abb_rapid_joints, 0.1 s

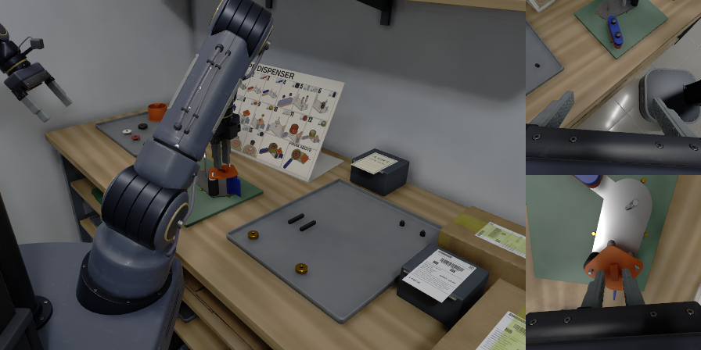R joints 17 31 18 95 -35 59 -40, 487 -270 102, 0 0 -100, 84 -55 0, 24. L joints 17 34 22 73 3 76 -91, 538 172 225, -2 -57 -82, -100 4 0, 110. Torso joints 480. Base. Camera -522 -411 607, 88 3 -47, 3 -100 0
T_ROB_R: MoveAbsJ [17.2,31.3,17.9,94.8,-34.5,59.4,-39.6], vmax, fine, tool0;
T_ROB_R: g_MoveTo 23.9;
T_ROB_L: MoveAbsJ [17.4,33.8,22.3,73.4,2.9,75.5,-91.2], vmax, fine, tool0;
T_ROB_L: g_MoveTo 110.0;
Set_torso [480.2];
Set_base [0.0,0.0,0.0];

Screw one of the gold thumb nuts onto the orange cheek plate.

T_ROB_R: MoveAbsJ [18.9,28.0,19.1,97.0,-33.8,60.4,-44.6], vmax, fine, tool0;
